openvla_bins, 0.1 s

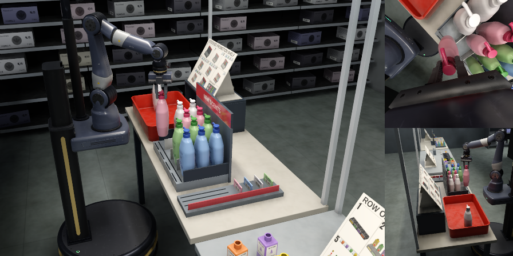R -152 -157 1952, 2 90 43, 100 2 -8, 31. Base. Camera 1799, -1 -90 -43

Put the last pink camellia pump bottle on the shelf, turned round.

137 135 115 128 111 119 37 128 128 128
